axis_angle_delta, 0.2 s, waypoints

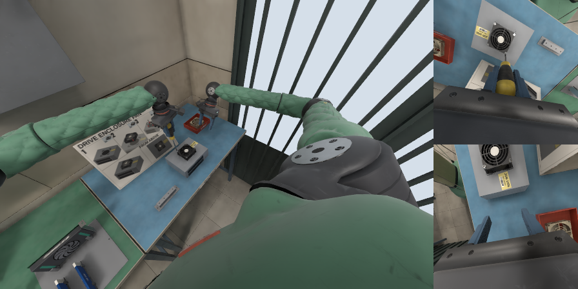R 680 -401 164, -11 41 -91, 96 28 1, 66. L 656 -183 262, -1 0 -100, -48 88 0, 29. Base. Head -38 50. Camera 126 -54 768, 50 -39 -77, -62 -79 0

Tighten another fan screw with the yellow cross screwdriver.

right position: 0.0 0.0 0.0
left position: 0.0 0.0 0.0; rotation: 0.00 0.00 1.00 27.0; gripper: 0.0
base: 0.0 0.0 0.0
